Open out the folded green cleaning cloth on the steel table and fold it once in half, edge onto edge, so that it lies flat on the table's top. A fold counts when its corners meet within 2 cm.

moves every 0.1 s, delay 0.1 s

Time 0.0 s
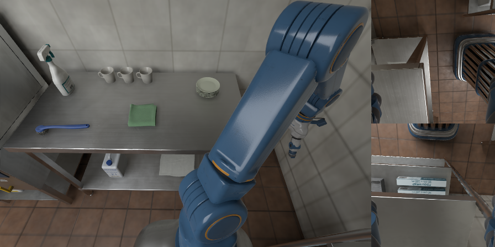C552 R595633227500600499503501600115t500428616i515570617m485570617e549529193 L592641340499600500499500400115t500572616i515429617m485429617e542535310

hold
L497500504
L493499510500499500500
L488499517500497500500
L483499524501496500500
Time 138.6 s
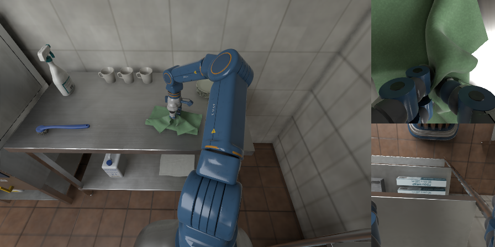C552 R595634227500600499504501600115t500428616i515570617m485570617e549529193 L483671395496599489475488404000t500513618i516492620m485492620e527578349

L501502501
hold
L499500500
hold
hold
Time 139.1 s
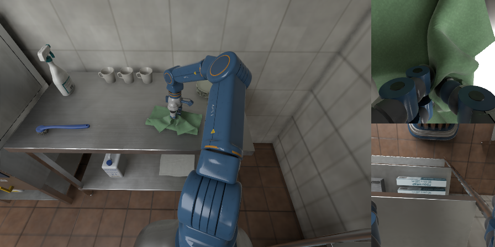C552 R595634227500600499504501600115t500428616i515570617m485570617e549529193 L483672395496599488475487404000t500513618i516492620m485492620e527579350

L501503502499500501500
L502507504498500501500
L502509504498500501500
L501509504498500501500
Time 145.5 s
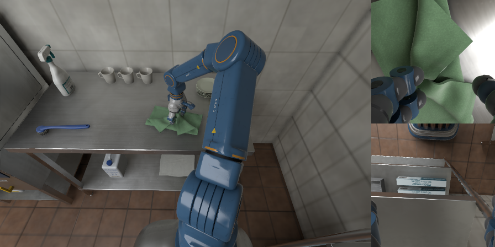C552 R595634227500600499503501600115t500428616i515570617m485570617e550529193 L488663388500600502452502412049t500553616i515482619m485482619e528561342

L507503488503500499500i500502500m500502500
L508504488503500499500i500502500m500502500
L507505489504500498500i500502500m500502500
L504506491504500498500i500502500m500502500
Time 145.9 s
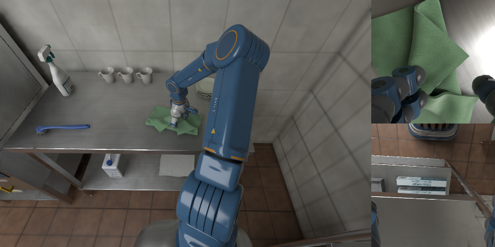C552 R595634227500600499504501600115t500428616i515570617m485570617e549529193 L491665382503600507453507412047t500553616i515484619m485484619e527556339

L502508492504500498500i500502500m500502500e496498499
L501509492503500498500i500502500m500502500
L500509493503500498500i500502500m500502500
L499510495i500502500m500502500
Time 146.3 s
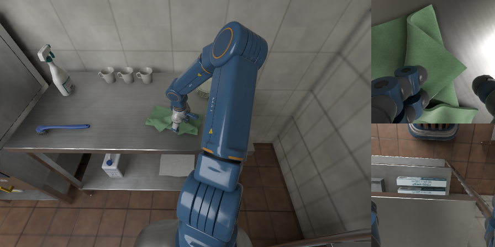C552 R595634227500600499504501600115t500428616i515570617m485570617e549529193 L492669379506599512453514413045t500553616i515486619m485485619e524555339

L497511496502500499500i500502500m500502500
L497511497502500499500i500502500m500502500
L497508498502500499500i500502500m500502500
L498506499i500502500m500502500
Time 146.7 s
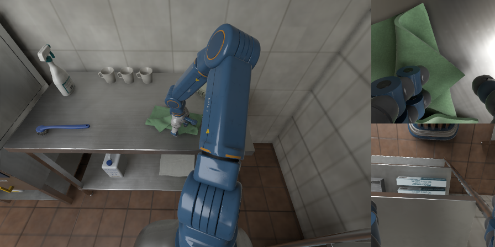C552 R595634227500600499504501600115t500428616i515570617m485570617e549529193 L491673378507599515453517413043t500553616i515487619m485487620e522557341

L499503499i500502499m500502499
Li500502499m500502499
Li500502499m500502499
Li500502499m500502499
L500500500i500502499m500502499
L500502500i500502499m500502499
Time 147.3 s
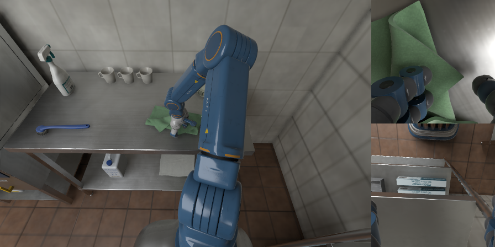C552 R595634227500600499504501600115t500428616i515570617m485570617e549529193 L491674377507599515453517413040t500553616i515490618m485490618e521558342

L501504500i500502499m500502499
L500504500i500502499m500502499
L500504499i500502499m500502499
L500504500i500502499m500502499
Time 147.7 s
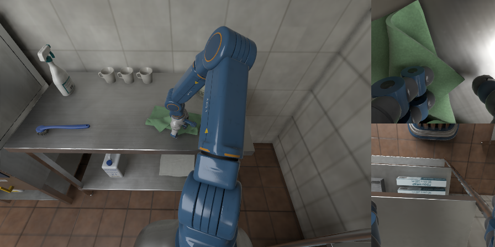C552 R595634227500600499503501600115t500428616i515570617m485570617e549529193 L491676377507599515453517413039t500553616i515492617m485492618e521559342

L500504500i500502499m500502499
Li500502499m500502499
L500502500i500502499m500502499
Li500502499m500502499
